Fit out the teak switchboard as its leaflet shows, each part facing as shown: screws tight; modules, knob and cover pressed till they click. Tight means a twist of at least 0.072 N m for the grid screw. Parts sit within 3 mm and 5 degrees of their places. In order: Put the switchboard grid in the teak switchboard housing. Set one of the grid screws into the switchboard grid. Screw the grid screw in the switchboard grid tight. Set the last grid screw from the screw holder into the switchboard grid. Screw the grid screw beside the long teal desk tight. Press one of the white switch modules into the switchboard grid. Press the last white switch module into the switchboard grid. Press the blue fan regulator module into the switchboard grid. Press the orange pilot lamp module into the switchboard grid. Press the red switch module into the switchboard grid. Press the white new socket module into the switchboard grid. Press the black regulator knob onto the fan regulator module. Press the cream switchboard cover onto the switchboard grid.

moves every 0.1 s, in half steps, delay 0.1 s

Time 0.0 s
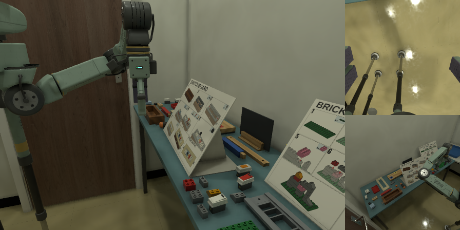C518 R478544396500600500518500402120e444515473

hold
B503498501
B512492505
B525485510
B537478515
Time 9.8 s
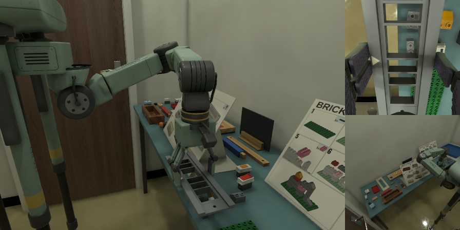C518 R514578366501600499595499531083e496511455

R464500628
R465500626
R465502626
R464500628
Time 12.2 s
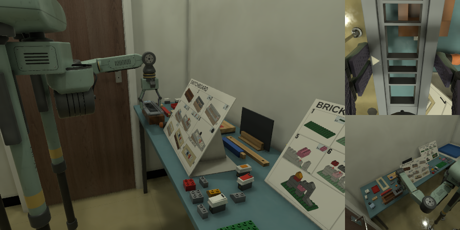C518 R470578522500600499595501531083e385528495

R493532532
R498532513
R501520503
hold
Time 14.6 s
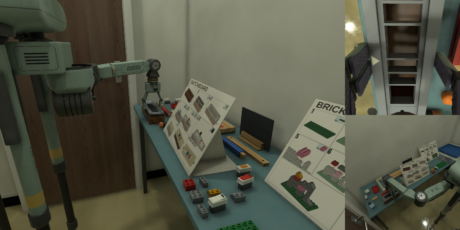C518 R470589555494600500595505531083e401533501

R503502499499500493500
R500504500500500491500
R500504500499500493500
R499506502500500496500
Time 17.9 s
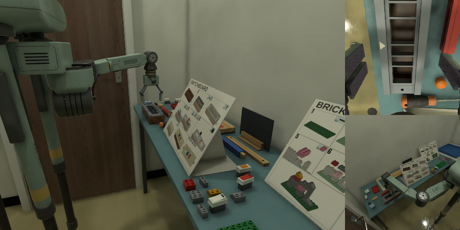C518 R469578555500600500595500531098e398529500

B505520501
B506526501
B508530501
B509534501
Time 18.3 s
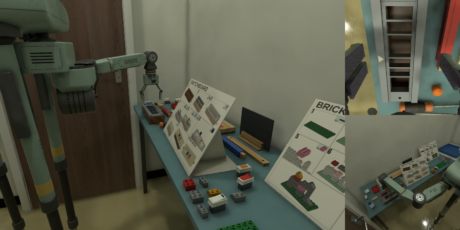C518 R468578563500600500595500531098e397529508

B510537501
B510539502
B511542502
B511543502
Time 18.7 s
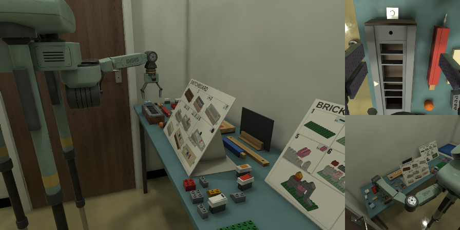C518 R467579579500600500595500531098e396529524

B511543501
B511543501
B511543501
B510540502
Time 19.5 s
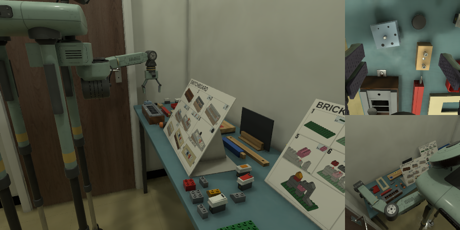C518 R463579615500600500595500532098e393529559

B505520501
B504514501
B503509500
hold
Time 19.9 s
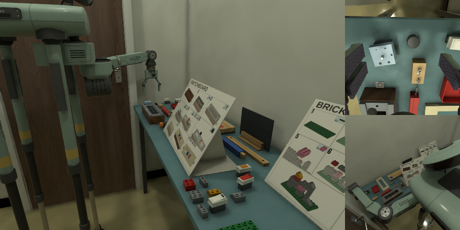C518 R462579625500600500595500533098e392529568

hold
hold
hold
hold
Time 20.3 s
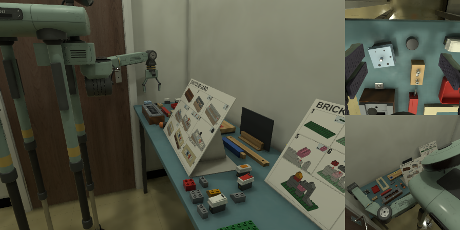C518 R463579625500600500595500532098e393529569

R509506491500500500460
R522512480500500500460
R538522468500502500460
R546526461500502500460
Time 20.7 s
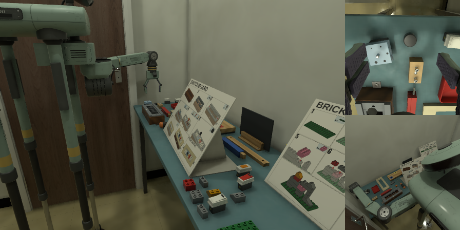C518 R465580623500600500595500532089e393529569

R549528458500502500460
R545526463500502500460
R532524474500502500460
R516520486500500500463
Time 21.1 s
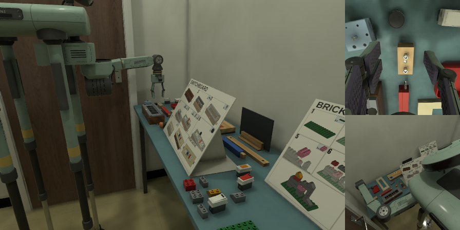C518 R475586614500600500595500531054e396532571

R506512494
hold
hold
hold
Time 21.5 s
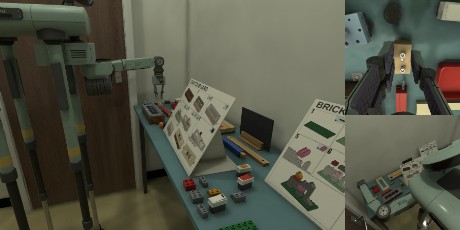C518 R476588613500600500595500531022e397533571

R501512498
R501522498
R501526498498500499500
R501520498
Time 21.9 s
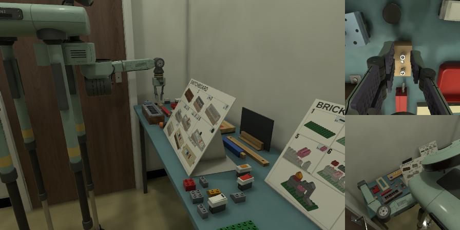C518 R476591613500600500595500531022e397534571

R500516500
R500514500
R500510500
hold
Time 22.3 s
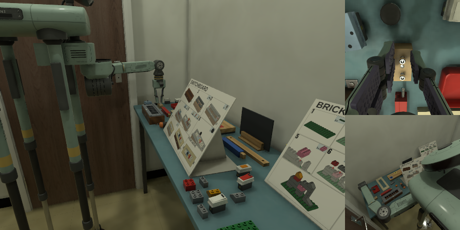C518 R476595613500600500595500531022e396536571

hold
R500500500500500500478
hold
hold
hold
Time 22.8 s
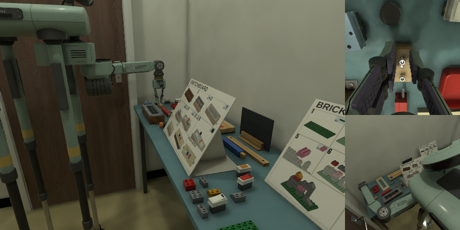C518 R476595613500600500595500531015e396536571

hold
hold
hold
hold
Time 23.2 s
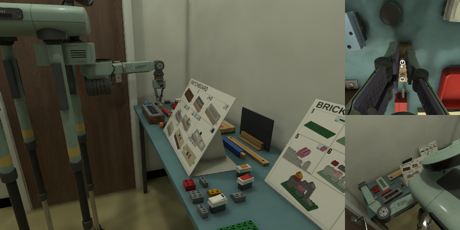C518 R476595613500600500595500531008e396536571

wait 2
R500482500
R498460499
R499432493
R501420480
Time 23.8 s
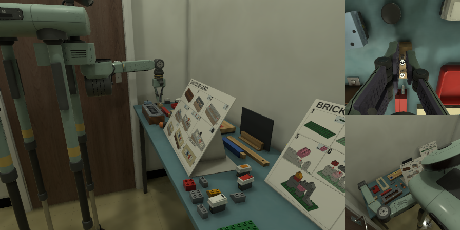C518 R476591613500600500595500531008e396534571

R501436446500498500500
R501464410500496500500
R501486387500494500500
R501494376499494502500
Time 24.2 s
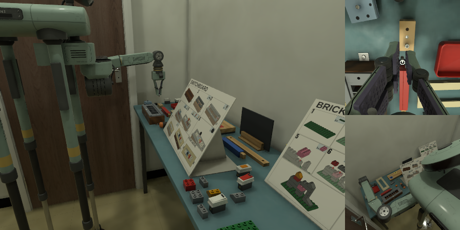C518 R476578602501600501595499532008e393527569

R501500376497494501500
R502502369497494501500
R501502374497494501500
R502500372496494500500
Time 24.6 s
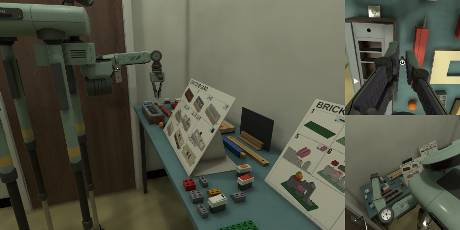C518 R476577576500600502593499537008e387525567

R502500377496494500500
R501502374497494501500
R503502379498494499500
R503504388498494499500
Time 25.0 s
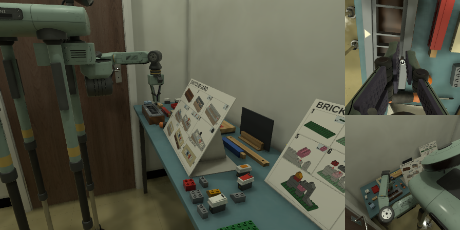C518 R476577550500600501591500541008e388522566

R502514415
R501526442497498501500
R500534470
R501532489
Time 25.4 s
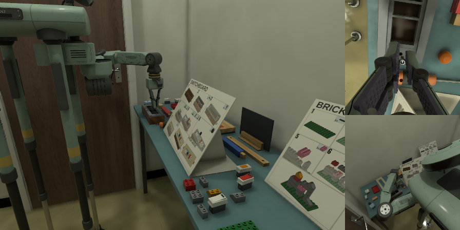C518 R476580532500600501590500543008e394519568

R501520498
hold
hold
hold
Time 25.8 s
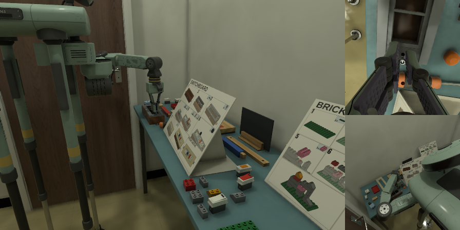C518 R477585531500600500590500543008e395521568

R500508500
R501516498500498500500
R503518499
R502516501
R500514500
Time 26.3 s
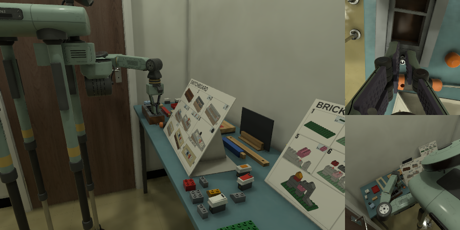C518 R477587530500600500590500544008e395522569

R500510500501506498500
R502504501501540498500
R504502500500578500500
R506502501500598500500
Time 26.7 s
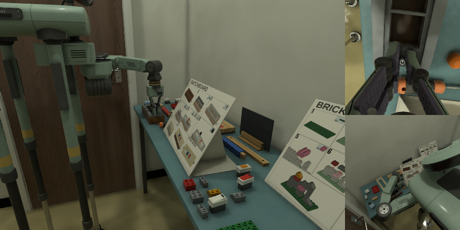C518 R477589531500600500594499534008e395524569

R505502498500600500500
R505502498500598500500
R504502497500600500500
R505502496500600500500
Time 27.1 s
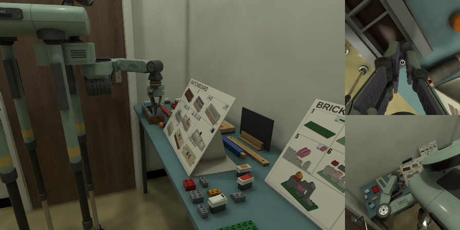C518 R478589531500600500593500464008e397529570

R503502495500592500500
R502502496500560500500
R501502498500524500500
hold
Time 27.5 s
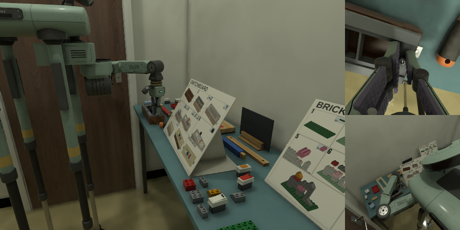C518 R479589530500600500556500417008e398533571

hold
R497502501500456500514
R495502504500414500506
R495502504499396502500
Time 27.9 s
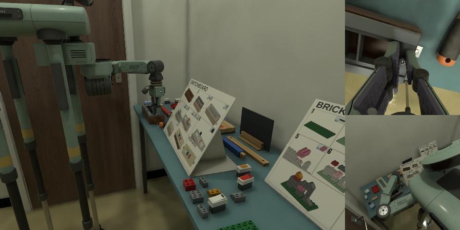C518 R479589530500600500563500422010e398532571

R494500503498394499500
R495500502500394500500e491482495
R493500501500392500500
R496500500500392500500
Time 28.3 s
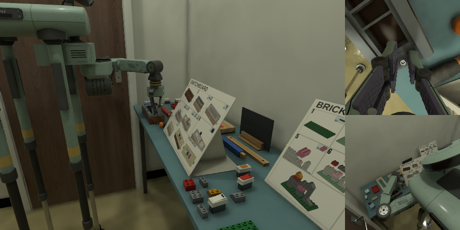C518 R477589531500600500599500487014e396528570

R494500499500406500486
R498500499500478500500
R504500502500558500500
R506500501500600500500
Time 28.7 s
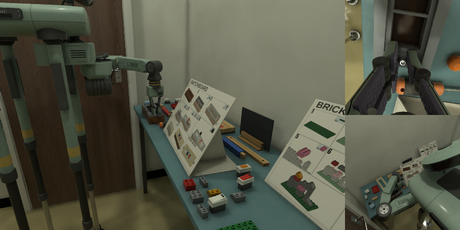C518 R477589531500600500592500540009e395524569

R507500499500608500500
R505500498500604500500
R505500498500604500500
R505500496500608500500
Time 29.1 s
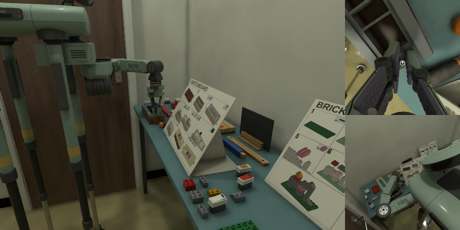C518 R478590531500600500595500468008e397529571

R502500496500594500514
R498500499500520500506
R496500503500442500500
R496500503500400500500
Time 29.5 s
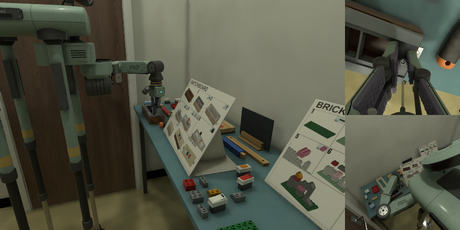C518 R479589530500600500565500424014e398533571

R496500503498392499500
R495500502498396499500
R493500501500394500500
R494500499500394500500
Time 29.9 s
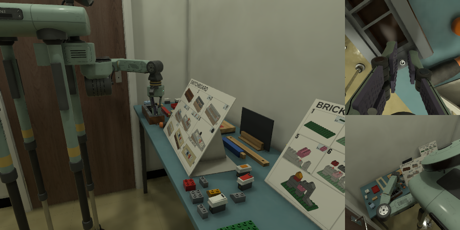C518 R478589531500600500599500488014e396528570

R496500498500406500486
R500500500500480500500
R502500501500556500500
R506500501500596500500
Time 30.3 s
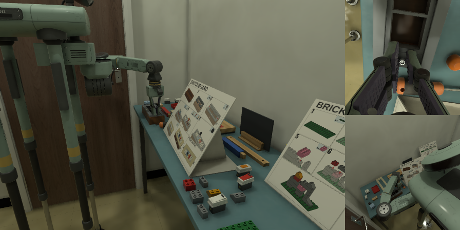C518 R477589531500600500592500539009e395524569

R506500501500606500500
R505500498500606500500
R505500498500606500500
R504500497500608500500
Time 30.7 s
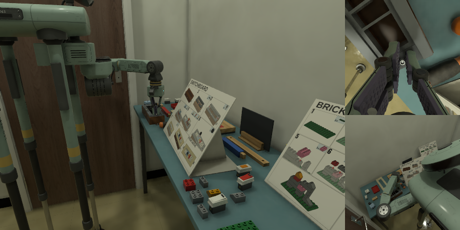C518 R478590531500600500595500469008e397529570

R504500497500592500514
R500500500500522500506
R496500503500442500500
R495500502500402500500
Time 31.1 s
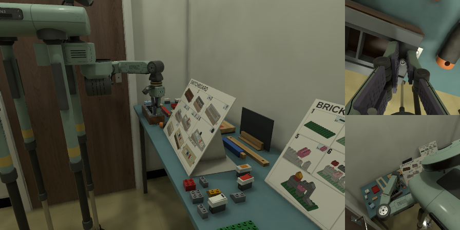C518 R479590530500600500566500424013e398532571

R495500502500392500500
R495500502500394500500e491482495
R495500502500396500500
R496500500500394500500
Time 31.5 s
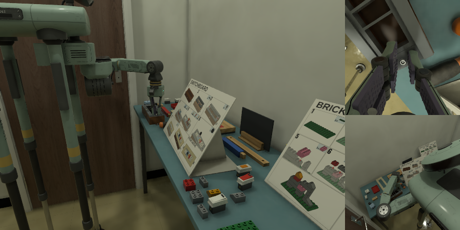C518 R477589531500600500599500488014e396528570

R494500499500406500486
R498500499500480500500
R504500502500558500500
R506500501498598499500
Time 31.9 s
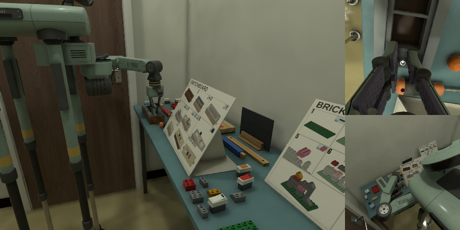C518 R477589531500600500592500540010e395524569

R505500498498606499500
R505500498500606500500
R505500496500606500500
R505500496500604500500
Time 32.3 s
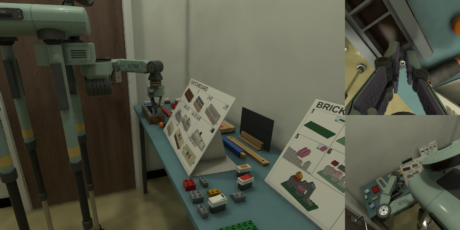C518 R478589531500600500595500467008e397530571

R503500495500598500500
R502500496500564500500
R498500499500524500500
R498500499
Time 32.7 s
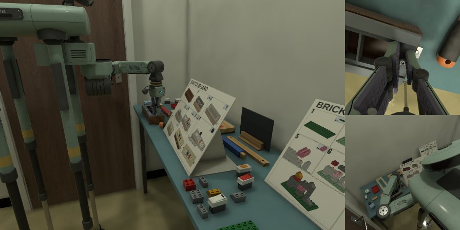C518 R479590530500600500556500417008e399534571

hold
R498500499499492502514
R497500501499458502506
R495500502500418500500
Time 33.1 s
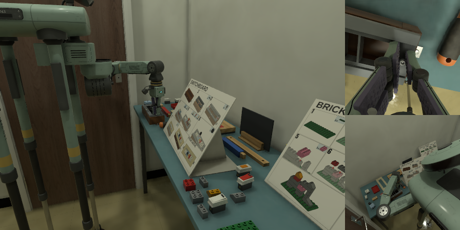C518 R479590530500600500556500417008e399534571

R494500503500398500500
R494500503500392500500
R496500503500394500500
R495500502500394500500
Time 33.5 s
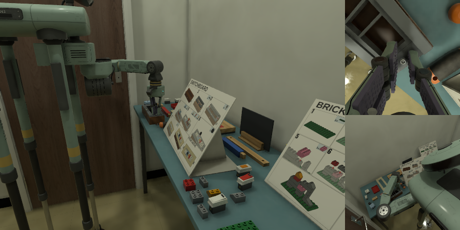C518 R478589530500600500595500469014e397529571

R494500499500394500500
R495500497500408500486
R500500500500480500500
R504500502500556500500
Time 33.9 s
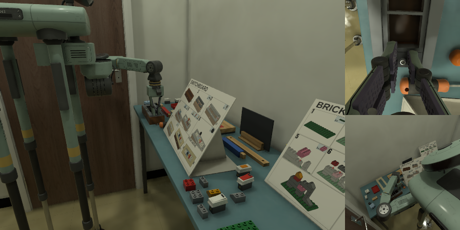C518 R477589530500600500592500540014e395524569

R504500500500598500500
R504500500500606500500
R505500498500606500500
R505500498500606500500
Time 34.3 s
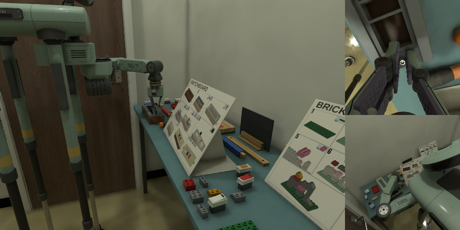C518 R478590531500600500599500487008e396528570

R504500497500606500500
R504500497500594500514
R500500500500522500506
R496500503500442500500
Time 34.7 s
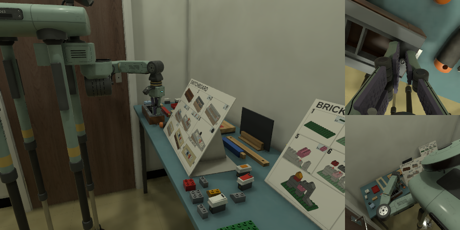C518 R479590530500600500564500423008e398533571

R495500502500402500500
R495502502500394500500
R495502502500392500500
R496502500498392499500e489482494
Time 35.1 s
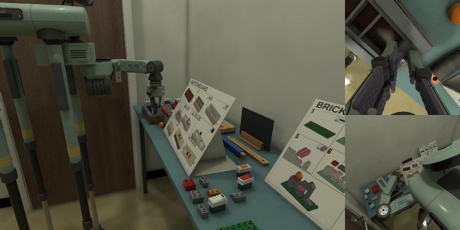C518 R478589531500600500595500468014e397529570

R496502500500394500500
R496502500500410500486
R498502499500478500500
R502502501500556500500
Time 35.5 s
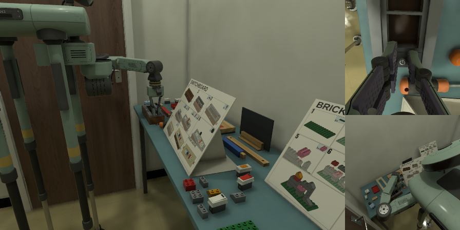C518 R477589530500600500592500540014e395524569

R506500501500598500500
R504500500500606500500
R505500498500608500500
R505500498500608500500
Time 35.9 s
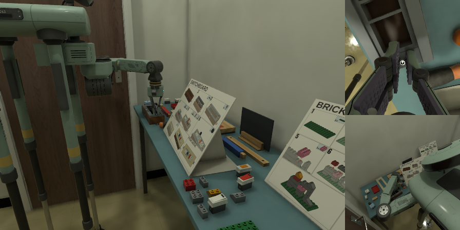C518 R478590531500600500599500487008e396528570

R505500496500610500500
R502500496500592500514
R500500500500522500506
R496500503500444500500
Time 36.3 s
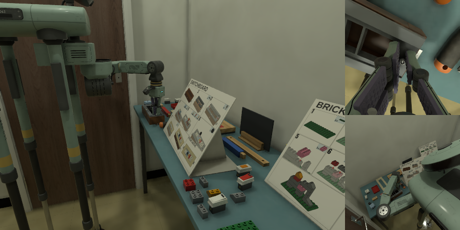C518 R479590530500600500565500424008e398533571

R496500503500402500500
R495502502500394500500
R495502502500390500500
R495502502500396500500
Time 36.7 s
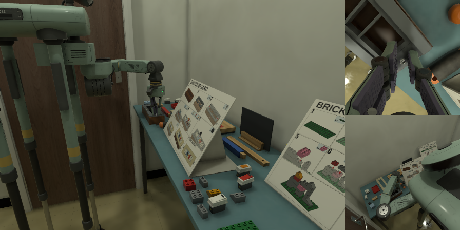C518 R478589530500600500595500469014e397529571

R495502502500394500500
R496502500500408500486e493486496
R498502499500478500500
R502502501500556500500
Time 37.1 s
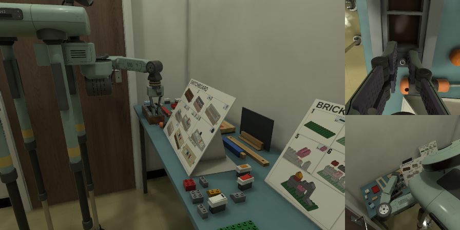C518 R477589531500600500592500540014e395524569

R506500501500598500500
R504500500500606500500
R505500498500608500500
R505500498500606500500
